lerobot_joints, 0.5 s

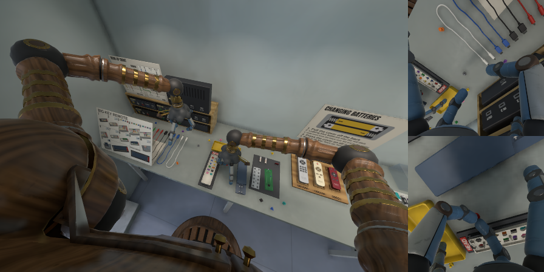R joints 23 72 -110 106 66 -77 -27, 538 26 29, 0 0 -100, -42 91 0, 1, tips 0 -10 163, 122 0 174, 0 10 163, -122 0 174. L joints 61 103 -115 113 93 -63 -42, 603 358 189, -1 0 -100, 1 100 0, 60, tips 0 40 171, 146 0 158, 0 -40 171, -147 0 157. Torso joints 400. Base. Head 20 52. Camera 107 28 838, 58 21 -79, 34 -94 0
{"right_j1.pos": 23.5, "right_j2.pos": 71.8, "right_j3.pos": -110.0, "right_j4.pos": 105.5, "right_j5.pos": 66.2, "right_j6.pos": -76.5, "right_j7.pos": -26.7, "right_grip.pos": 0, "right_thumb_x.pos": 0.0, "right_thumb_y.pos": -10.1, "right_thumb_z.pos": 163.0, "right_index_x.pos": 122.3, "right_index_y.pos": -0.2, "right_index_z.pos": 174.1, "right_middle_x.pos": 0.1, "right_middle_y.pos": 10.3, "right_middle_z.pos": 163.2, "right_ring_x.pos": -121.7, "right_ring_y.pos": 0.1, "right_ring_z.pos": 173.8, "left_j1.pos": 60.7, "left_j2.pos": 103.2, "left_j3.pos": -114.5, "left_j4.pos": 113.4, "left_j5.pos": 93.3, "left_j6.pos": -62.9, "left_j7.pos": -41.7, "left_grip.pos": 31, "left_thumb_x.pos": 0.0, "left_thumb_y.pos": 40.0, "left_thumb_z.pos": 171.0, "left_index_x.pos": 145.7, "left_index_y.pos": 0.0, "left_index_z.pos": 157.7, "left_middle_x.pos": 0.0, "left_middle_y.pos": -39.5, "left_middle_z.pos": 170.6, "left_ring_x.pos": -146.9, "left_ring_y.pos": -0.2, "left_ring_z.pos": 156.7, "t1.pos": 399.9, "forward.pos": 0.0, "left.pos": 0.0, "turn_left.pos": 0.0, "pan.pos": 20.0, "tilt.pos": 51.6}

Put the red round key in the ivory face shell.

{"right_j1.pos": 23.6, "right_j2.pos": 72.2, "right_j3.pos": -109.4, "right_j4.pos": 106.2, "right_j5.pos": 66.8, "right_j6.pos": -77.2, "right_j7.pos": -26.6, "right_grip.pos": 0, "right_thumb_x.pos": 0.0, "right_thumb_y.pos": -6.3, "right_thumb_z.pos": 160.0, "right_index_x.pos": 121.7, "right_index_y.pos": -0.2, "right_index_z.pos": 174.4, "right_middle_x.pos": 0.0, "right_middle_y.pos": 5.5, "right_middle_z.pos": 160.1, "right_ring_x.pos": -121.5, "right_ring_y.pos": 0.1, "right_ring_z.pos": 173.8, "left_j1.pos": 60.7, "left_j2.pos": 103.2, "left_j3.pos": -114.4, "left_j4.pos": 113.2, "left_j5.pos": 93.1, "left_j6.pos": -62.7, "left_j7.pos": -41.4, "left_grip.pos": 31, "left_thumb_x.pos": 0.0, "left_thumb_y.pos": 40.1, "left_thumb_z.pos": 170.8, "left_index_x.pos": 145.9, "left_index_y.pos": 0.0, "left_index_z.pos": 157.5, "left_middle_x.pos": 0.0, "left_middle_y.pos": -39.4, "left_middle_z.pos": 170.9, "left_ring_x.pos": -158.3, "left_ring_y.pos": 0.9, "left_ring_z.pos": 141.8, "t1.pos": 399.9, "forward.pos": 0.0, "left.pos": 0.0, "turn_left.pos": 0.0, "pan.pos": 19.9, "tilt.pos": 51.6}
